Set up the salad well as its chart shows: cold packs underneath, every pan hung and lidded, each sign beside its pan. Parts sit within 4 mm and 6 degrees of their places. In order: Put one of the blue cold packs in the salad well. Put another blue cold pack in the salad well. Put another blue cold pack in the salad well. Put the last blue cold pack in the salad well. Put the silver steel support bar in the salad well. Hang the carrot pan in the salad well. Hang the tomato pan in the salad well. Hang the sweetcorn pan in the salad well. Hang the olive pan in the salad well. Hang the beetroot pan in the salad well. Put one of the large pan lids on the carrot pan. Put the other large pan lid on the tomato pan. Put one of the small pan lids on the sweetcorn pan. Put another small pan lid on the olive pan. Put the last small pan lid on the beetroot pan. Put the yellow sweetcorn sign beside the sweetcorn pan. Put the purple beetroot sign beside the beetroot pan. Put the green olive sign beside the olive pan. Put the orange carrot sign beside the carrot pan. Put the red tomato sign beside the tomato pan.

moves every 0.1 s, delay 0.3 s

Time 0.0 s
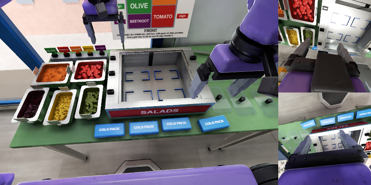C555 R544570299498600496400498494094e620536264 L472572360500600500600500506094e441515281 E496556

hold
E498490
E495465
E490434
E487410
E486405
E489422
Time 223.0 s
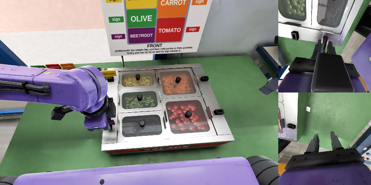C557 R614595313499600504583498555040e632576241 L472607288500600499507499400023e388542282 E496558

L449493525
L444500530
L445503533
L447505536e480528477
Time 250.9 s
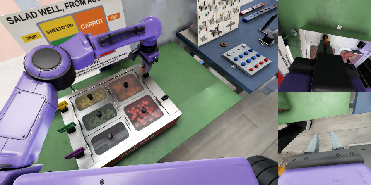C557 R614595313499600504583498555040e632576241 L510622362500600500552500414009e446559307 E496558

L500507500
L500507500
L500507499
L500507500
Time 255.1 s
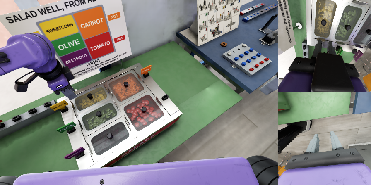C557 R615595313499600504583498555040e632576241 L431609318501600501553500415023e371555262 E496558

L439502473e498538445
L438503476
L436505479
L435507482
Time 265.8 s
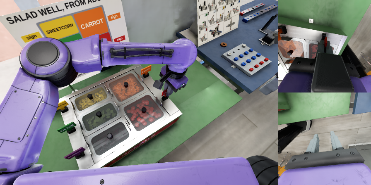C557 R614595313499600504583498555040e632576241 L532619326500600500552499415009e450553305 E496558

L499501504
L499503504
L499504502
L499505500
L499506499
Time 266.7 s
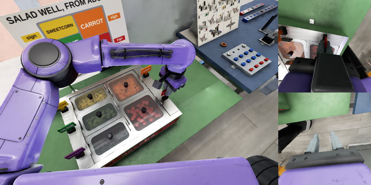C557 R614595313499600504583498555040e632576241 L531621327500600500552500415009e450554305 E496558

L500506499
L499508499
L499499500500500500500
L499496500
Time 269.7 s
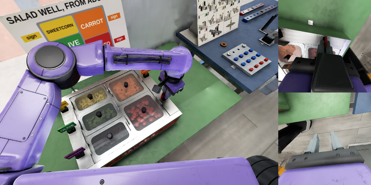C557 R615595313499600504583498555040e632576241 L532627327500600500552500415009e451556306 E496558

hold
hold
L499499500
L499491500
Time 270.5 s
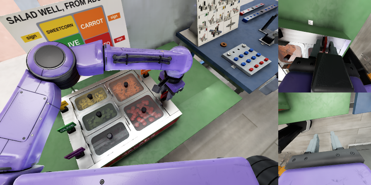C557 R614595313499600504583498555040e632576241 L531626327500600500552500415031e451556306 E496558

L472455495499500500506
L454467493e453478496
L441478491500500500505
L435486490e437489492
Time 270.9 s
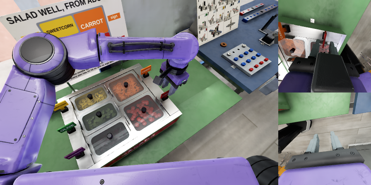C557 R614595313499600504583498555040e632576241 L531612327500600499553499415034e449549304 E496558

L434488491499499500504
L434488491499500501500e438496484
L435488491499500501505
L435489490e442500476
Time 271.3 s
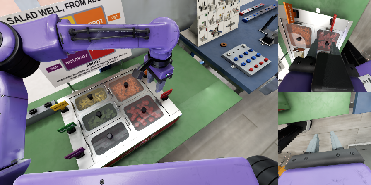C557 R615595313499600504583498555040e632576241 L510602324501600500553499415047e425541301 E496558

L435490489499500501503
L436492487e445505467
L436493485499500501503
L436494483e449511460
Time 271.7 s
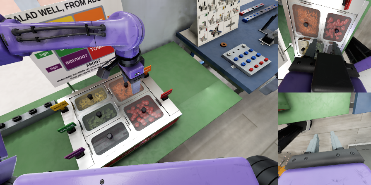C557 R614595313499600504583498555040e632576241 L491599322501600500553499415052e409541296 E496558

L436494481
L436495479
L437496478e458521449
L438497476
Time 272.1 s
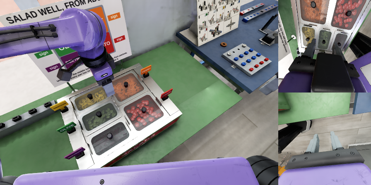C557 R614595313499600504583498555040e632576241 L469595317501600500553499415058e390542284 E496558

L438499474499499501505
L440500472
L441502471499500501497
L441502471
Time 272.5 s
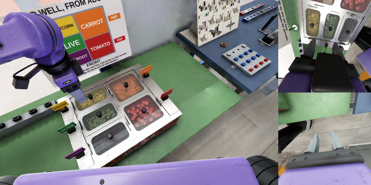C557 R615595313499600504583498555040e632576241 L447594310502600500553499415058e374550266 E496558

L439501471
L439501471
L440501470
L441502469e507533447
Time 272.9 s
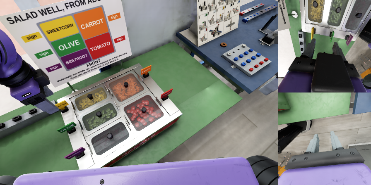C557 R615595313499600504583498555040e632576241 L423594300501600500553499415060e364566240 E496558

L441502469e512520444
L440502469
L439501470
L444502472e516497455
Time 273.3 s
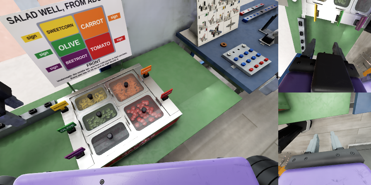C557 R615595313499600504583498555040e632576241 L405594291502600500553499415060e365577226 E496558

L451501475
L463500481e511492474
L473499487
L485499492
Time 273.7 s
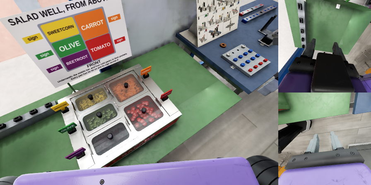C557 R615596313499600504583498555040e632576241 L385595281502600500553499415060e370581209 E496558

hold
L498500499
hold
hold
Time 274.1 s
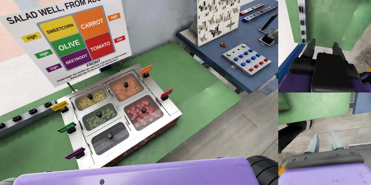C557 R615595313499600504583498555040e632576241 L374594276501600499553499415060e373578201 E496558

hold
hold
hold
hold
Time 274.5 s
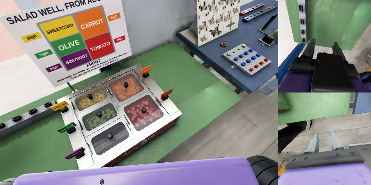C557 R615595313499600504583498555040e632576241 L373594276501600499553499415060e373578201 E496558

hold
hold
hold
hold
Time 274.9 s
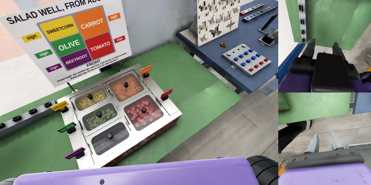C557 R615595313499600504583498555040e632576241 L373594276501600499553499415060e373578201 E496558

done
